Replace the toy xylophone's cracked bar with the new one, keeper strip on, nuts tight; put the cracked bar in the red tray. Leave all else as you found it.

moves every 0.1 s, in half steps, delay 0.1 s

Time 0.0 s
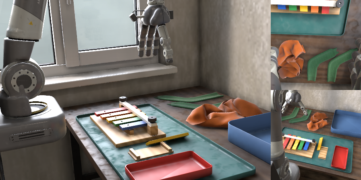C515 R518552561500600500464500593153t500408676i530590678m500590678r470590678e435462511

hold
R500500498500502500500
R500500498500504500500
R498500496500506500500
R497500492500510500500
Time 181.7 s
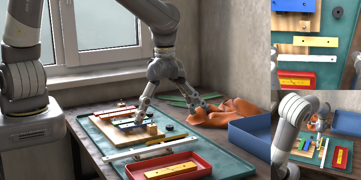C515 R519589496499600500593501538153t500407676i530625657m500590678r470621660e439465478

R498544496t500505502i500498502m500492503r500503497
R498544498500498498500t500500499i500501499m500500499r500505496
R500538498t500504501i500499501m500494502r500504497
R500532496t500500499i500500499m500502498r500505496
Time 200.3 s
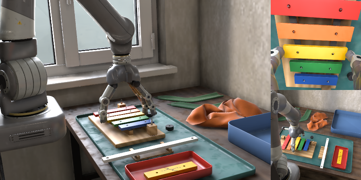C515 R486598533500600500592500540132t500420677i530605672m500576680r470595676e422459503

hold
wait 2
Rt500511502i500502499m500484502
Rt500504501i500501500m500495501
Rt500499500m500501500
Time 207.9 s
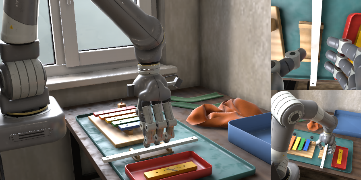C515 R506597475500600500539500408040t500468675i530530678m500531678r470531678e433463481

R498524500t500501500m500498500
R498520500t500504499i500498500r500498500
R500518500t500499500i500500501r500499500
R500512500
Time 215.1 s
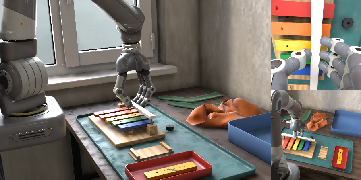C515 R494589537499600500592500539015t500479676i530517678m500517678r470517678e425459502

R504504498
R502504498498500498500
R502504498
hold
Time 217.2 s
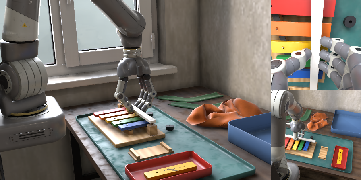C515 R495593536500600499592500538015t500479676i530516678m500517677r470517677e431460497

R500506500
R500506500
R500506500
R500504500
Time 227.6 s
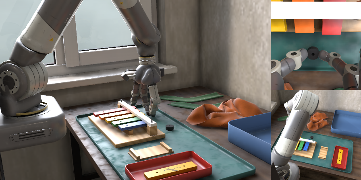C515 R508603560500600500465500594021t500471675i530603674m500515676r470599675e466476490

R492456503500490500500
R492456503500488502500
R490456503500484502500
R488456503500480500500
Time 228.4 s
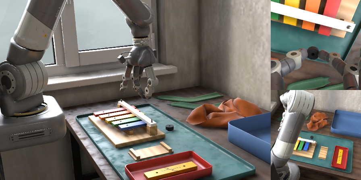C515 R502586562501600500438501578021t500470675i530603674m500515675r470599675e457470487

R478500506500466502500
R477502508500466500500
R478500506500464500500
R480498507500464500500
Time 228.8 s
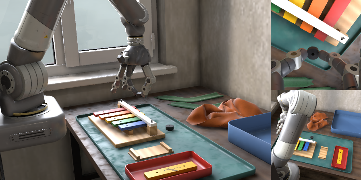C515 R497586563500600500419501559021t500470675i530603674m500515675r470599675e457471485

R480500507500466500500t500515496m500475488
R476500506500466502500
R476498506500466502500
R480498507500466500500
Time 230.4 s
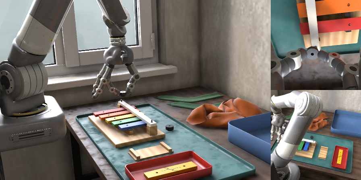C515 R481586569500600500403500476021t500469675i530603674m500513675r470599675e462474482

R494504498
R490508497
R490508499
R494508500500498500500
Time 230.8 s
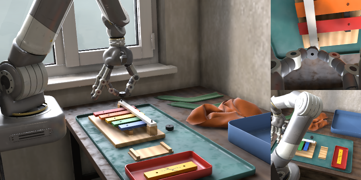C515 R480587568500600500403500476021t500469675i530603674m500513675r470599675e462474482

R498506500
R500506500
hold
hold
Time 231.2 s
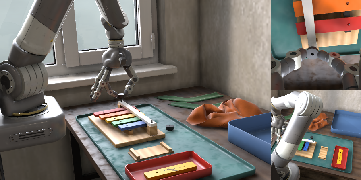C515 R479589568500600500403500475021t500469675i530603674m500513675r470599675e463475482

hold
R500500498
R500502498
R500504498
R500506500
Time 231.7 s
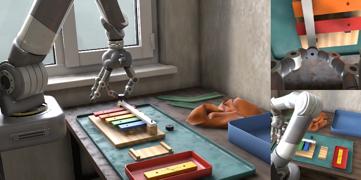C515 R479589568500600500403500475021t500469675i530603674m500513675r470599675e463475482

R500506500
R500506500
R500506500
R500506500
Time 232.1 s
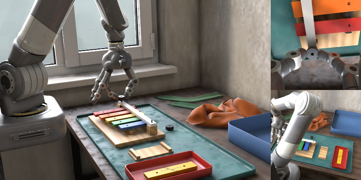C515 R479591568500600500403500475021t500469675i530603674m500514675r470599675e463475482

hold
hold
R500502500500514500500
R500502502500530500500
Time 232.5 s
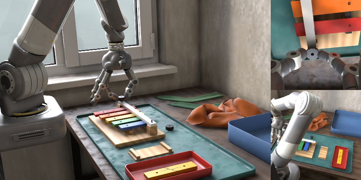C515 R479591568500600500402500479021t500469675i530603674m500514675r470599675e463475483

R500502502500546500500
R500502504500560500500
R500502504500566500500e481486519
R502502504500566500500
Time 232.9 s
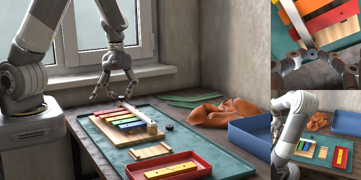C515 R480591569500600500402500520021t500469675i530603674m500513675r470599675e459472486

R502502504500566500500
R502502504500566500500
R502502502500566500500
R502502502500566500500
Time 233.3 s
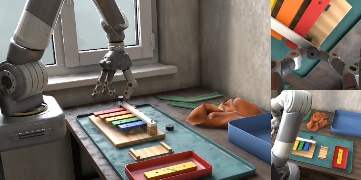C515 R480591570500600500424501565021t500469675i530603674m500513675r470599675e453468491

R504502502500566500500
R504502500502566500500
R504502500502566500500
R504502500500566500500
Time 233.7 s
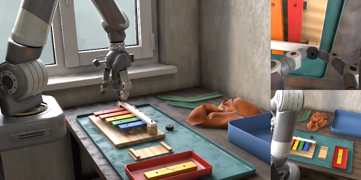C515 R481591570500600500465500593021t500469675i530603674m500513675r470599675e447465496

R504502498500566500500
R504502498500566500500
R504502498500566500500
R506502498500566500500e491496509
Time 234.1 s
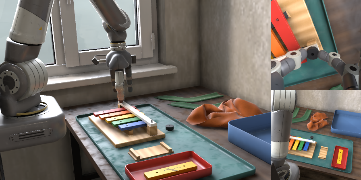C515 R482591570500600499514500599021t500469675i530603674m500513675r470599675e443463501

R506502496500566500500
R504502496502566500500
R504502496502566500500
R504502496500566500500
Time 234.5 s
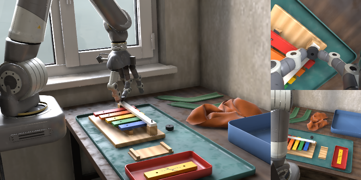C515 R483591569500600500560500580021t500469675i530603674m500514675r470599675e440463503

R502502496500564500500
R502500496500564500500
R502502494500566500500
R500502494500566500500
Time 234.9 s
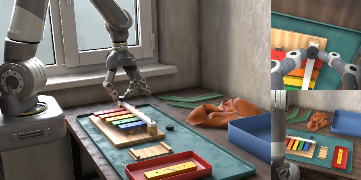C515 R483591568500600500591500541021t500469675i530603674m500513675r470599675e438462505

R500502496500564500500
R500502496500564500500
R498500496500564500500
R498500496500564498500
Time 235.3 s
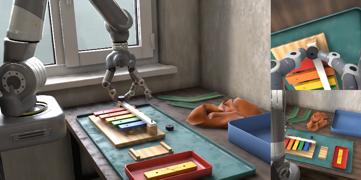C515 R483591567499600500600501492021t500469675i530603674m500514675r470599675e435461507

R498502496500564500500
R496502496500564500500
R496500496500564500500
R496500496500564500500
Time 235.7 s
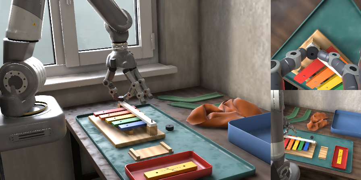C515 R483591567500600500587500451021t500469675i530603674m500513675r470599675e433461507

R496502496500564500500m500476487
R496502498500566500500
R496500498500566500500
R496500498500564500500
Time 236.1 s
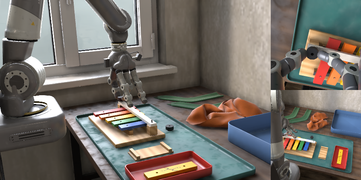C515 R482591566500600501547501412021t500469675i530603674m500513675r470599675e431461508

R496500500500564500500
R494500500498564500500
R494500500498564500500
R494500500500564500500
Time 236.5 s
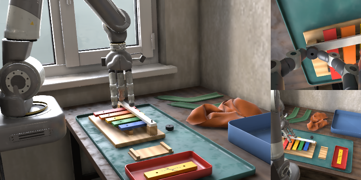C515 R481591566500600500499500400021t500469675i530603674m500513675r470599675e430460509

R496500500500564500500
R496500502500564500500
R496502502500566500500
R496502502500562500500
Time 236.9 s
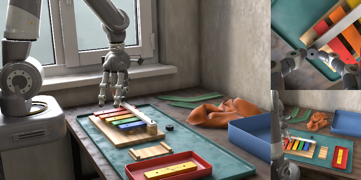C515 R480591567500600501451501413021t500469675i530603674m500513675r470599675e429460509

R498502500498550500500
R500502500498536500500
R500500500500518500500
hold
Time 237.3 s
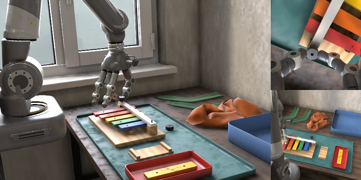C515 R479591567500600500429500430021t500469675i530603674m500513675r470599675e428460510

hold
Rt500513496i500504497m500482491
R500502498500502500500t500504499i500502499m500494498
Rt500499500i500501500m500501500
Rt500498500m500502500
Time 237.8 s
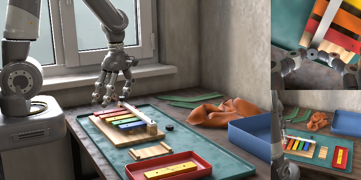C515 R479591567501600501428501430022t500468676i530602674m500514675r470599675e428460510

Rt500497500m500503500
Rt500496500i500499500m500504500
Rt500495500i500511493m500513502r500513492
Ri500514491m500513502r500519488
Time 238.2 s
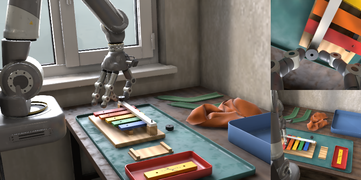C515 R480592567500600500428501430030t500465676i530602674m500518675r470599675e428460510

Rt500500501i500514491m500511502r500519487
Rt500503500i500508494r500512491
R502498502500498500500t500504500i500506495m500503501r500506495
R504500504500496500500i500508493e512502495
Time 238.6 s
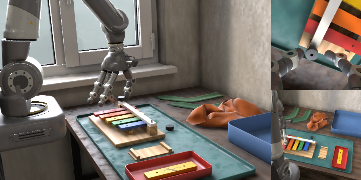C515 R480592567500600500428501430043t500464676i530617663m500530677r470618663e428460510

R506500504500492500500r500505496
R508500505500486500500r500504496
R506500506500478500500i500505496m500501500
R504500504500464500500r500504497
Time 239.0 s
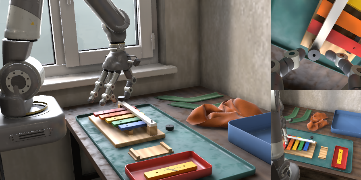C515 R481591568500600500433500426042t500466676i530621661m500531678r470622660e431461509

R502500500500450500500r500505496
R500500500500428500500r500504497
R500500500500410500500
R500500500500402500500
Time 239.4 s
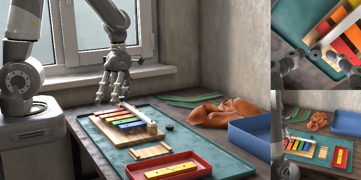C515 R481592568500600500476500403043t500466676i530625657m500532678r470625657e432461509

R498500500500400500500
R498500502500400500500
R500500500500402500500
R500500500500402500500
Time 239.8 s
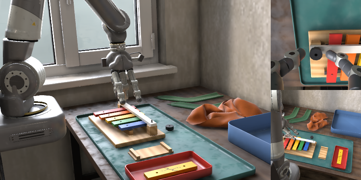C515 R481592568500600500550500413043t500466676i530625657m500532678r470625657e433461508

R500500500500400500500e513502491
R500500500500400500500
R500500500500402502500
R498500500500402500500
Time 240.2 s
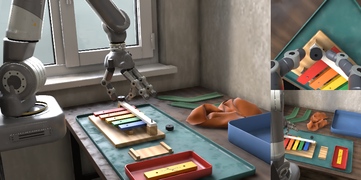C515 R481592568500600500596500472043t500466676i530625657m500532678r470625657e435461506

R500498498500400500500
R500498498500400500500
R500500500500402500500e517504485
R500500500500402500500
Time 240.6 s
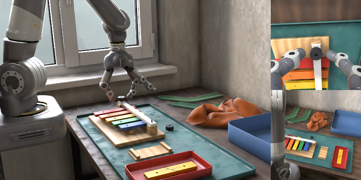C515 R481591568500600500588500547043t500466676i530625657m500532678r470625657e437462504

R500498498500400500500
R500500500498396500500
R500500498498396500500e532510476
R500500498500396500500
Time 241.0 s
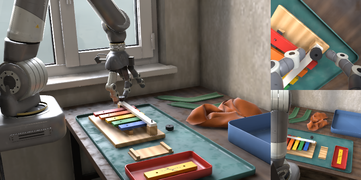C515 R481591568500600500529500596043t500466676i530625657m500532678r470625657e441463500

R500500498500396500500
R500500500500396500500
R500500500500396500500
R500500500500396500500e550526465
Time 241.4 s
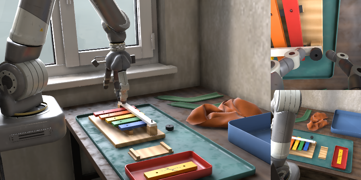C515 R482591568500600500451500587043t500466676i530625657m500532678r470625657e449466493

R500502502498396500500
R500502500498398500500
R500500500500398500500
R500500500500404500500
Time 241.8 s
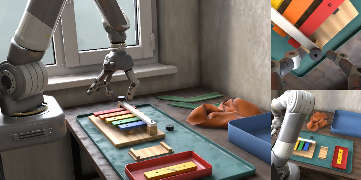C515 R481592568500600500403500525043t500466676i530625657m500532678r470625657e460472485

R502500500500424500500
R500500502500450500500
R500500500500478500500
hold
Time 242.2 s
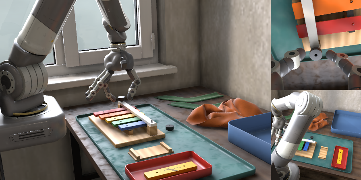C515 R481592568500600500403500477043t500466676i530625657m500532678r470625657e464476482

hold
Rt500503500m500498500
Rt500505500m500495500
Rt500505500
Rt500505500m500495500
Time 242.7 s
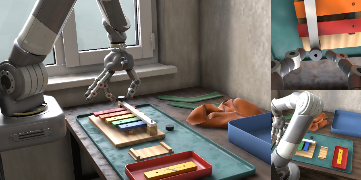C515 R481592568500600500403500475037t500469676i530625657m500529678r470625657e464476482

Rt500505500m500495500
Rt500505500
Rt500505500m500496500
Rt500505500m500496500
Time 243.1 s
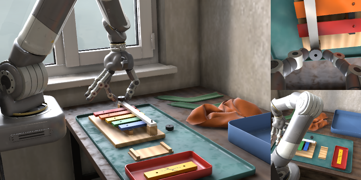C515 R481592568500600500403500475027t500474676i530625657m500524678r470625657e464476482

Rt500499500m500495500
R498500500500516500500t500505498i500498501m500492497r500498502
R500500500500536500500t500512495i500495504m500481492r500493506
R500500500500562500500t500520492i500493506m500473487r500493506
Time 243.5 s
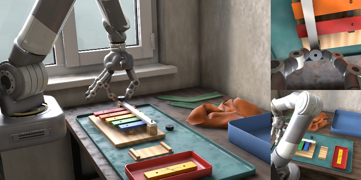C515 R481592568500600500401500488022t500475676i530622659m500521678r470623659e463475483

R500498500500582500500i500492506m500474488r500492506
R500498500500592500500t500519493i500492506m500473489r500492506
R500498500500592500500i500492506r500492506
R500498500500592500500i500492505r500492505e464480526
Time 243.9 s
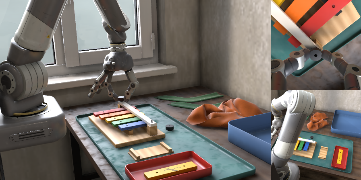C515 R481592568500600500415500553021t500477675i530613666m500521677r470613666e455469489

R500498500500594500500i500492505m500473488r500492505
R500498500500594500500i500492505r500492505
R500498500500592500500i500492505r500492505
R500498498500592500500i500492505r500492505
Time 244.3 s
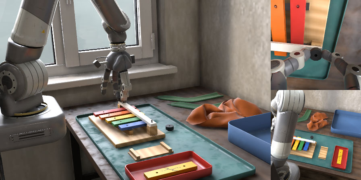C515 R482592568500600500471500596021t500477675i530604672m500521677r470603672e447465496

R500498498500592500500
R500498498500594500500
R500498498500594500500
R500498498500592500500e481494515
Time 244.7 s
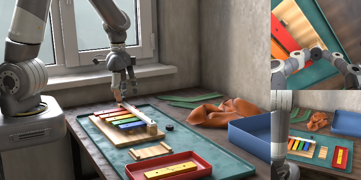C515 R482592568500600500533500594021t500477675i530598675m500521678r470598675e441463500

R500498498500592500500
R500498498500594500500
R498498498500594500500
R498498498500592500500
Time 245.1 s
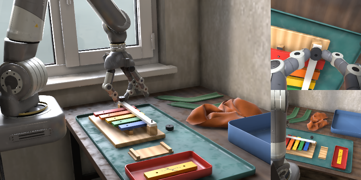C515 R481592567500600500591500541021t500477675i530598675m500521677r470598676e436461505

R500498500500592500500
R500498500500594500500
R500498500500594500500
R500498500500592500500
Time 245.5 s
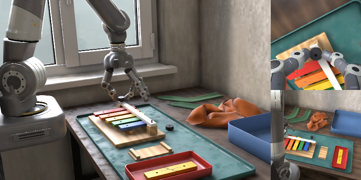C515 R481592567500600500596500471021t500477675i530598675m500521677r470598676e434461507

R500498498500592500500
R500498498500594500500
R500500500500594500500
R500500500500592500500
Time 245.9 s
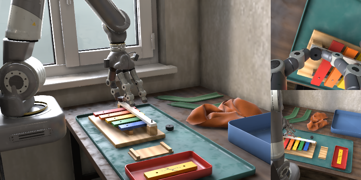C515 R481592568500600500553500415021t500477675i530598675m500521677r470598676e432461509

R500498500500592500500
R500498500500594500500e498500498
R500498500500594500500
R500498500502594500500
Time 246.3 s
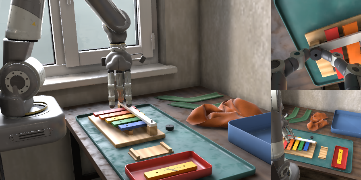C515 R481592568500600500484500401021t500477675i530598675m500521677r470598676e432461509

R500498502500592500500
R500498500500576500500
R500498500500556500500
R500496500500532498500
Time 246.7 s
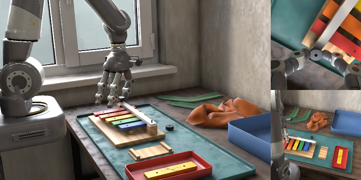C515 R481592568500600500432500427021t500477675i530598675m500521678r470598676e431461510

R500498500
hold
R500498500500500500500
hold
Rt500515494m500476490r500500499
